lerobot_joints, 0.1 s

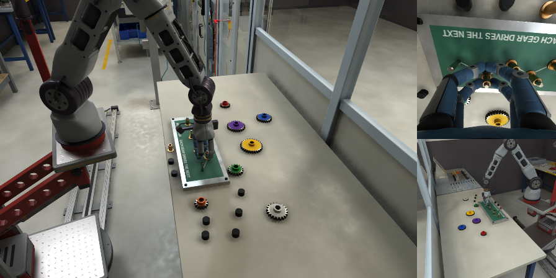R joints 33 30 122 0 28 -116, 658 -252 894, 0 0 -100, 13 99 0, 0, tips 19 -7 144, 18 4 142, -18 13 146, -18 -13 146. Torso joints 430. Base. Camera 358 -970 1548, 33 73 -60, 91 -41 0
{"j1.pos": 33.3, "j2.pos": 30.0, "j3.pos": 121.7, "j4.pos": 0.0, "j5.pos": 28.4, "j6.pos": -115.8, "grip.pos": 0, "thumb_x.pos": 18.5, "thumb_y.pos": -7.4, "thumb_z.pos": 143.8, "index_x.pos": 18.4, "index_y.pos": 4.3, "index_z.pos": 142.5, "middle_x.pos": -18.4, "middle_y.pos": 12.9, "middle_z.pos": 145.7, "ring_x.pos": -18.4, "ring_y.pos": -13.0, "ring_z.pos": 145.5, "t1.pos": 430.0, "forward.pos": 0.0, "left.pos": 0.0, "turn_left.pos": 0.0}

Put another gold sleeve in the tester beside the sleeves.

{"j1.pos": 33.3, "j2.pos": 30.3, "j3.pos": 121.7, "j4.pos": 0.0, "j5.pos": 27.9, "j6.pos": -115.7, "grip.pos": 0, "thumb_x.pos": 18.5, "thumb_y.pos": -2.4, "thumb_z.pos": 141.7, "index_x.pos": 18.4, "index_y.pos": -2.5, "index_z.pos": 139.0, "middle_x.pos": -18.4, "middle_y.pos": -3.7, "middle_z.pos": 138.2, "ring_x.pos": -18.4, "ring_y.pos": 2.4, "ring_z.pos": 139.1, "t1.pos": 430.0, "forward.pos": 0.1, "left.pos": 0.2, "turn_left.pos": 0.0}
